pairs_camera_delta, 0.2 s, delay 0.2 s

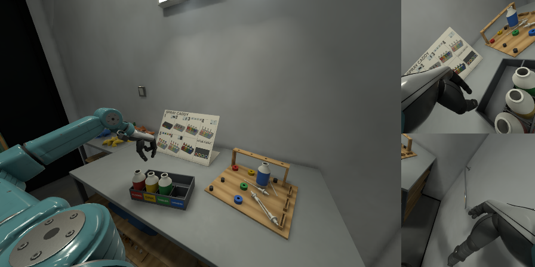R 406 244 -244, 0 94 35, 82 -20 53, 96, tips 15 -12 123, 21 106 124, 4 106 125. L -224 101 590, 4 93 36, -61 31 -73, 8, tips 15 -31 124, 15 -63 125, 6 -43 73. Base. Head 55 21. Camera 453, 0 -94 -35

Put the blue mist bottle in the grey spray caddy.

R: position x=+0 y=+0 z=+0 thumb thumb_x=+0 thumb_y=+0 thumb_z=+0 index index_x=+0 index_y=+0 index_z=+0 middle middle_x=+0 middle_y=+0 middle_z=+0 | L: position x=-7 y=+26 z=+37 rotation rx=-3.4 ry=-15.4 rz=-3.0 grip=+1 thumb thumb_x=+1 thumb_y=-1 thumb_z=+0 index index_x=+0 index_y=+1 index_z=+0 middle middle_x=+0 middle_y=+0 middle_z=+1 | base forward=+0 left=+0 turn_left=+0.0 | head pan=-0.1 tilt=+0.0
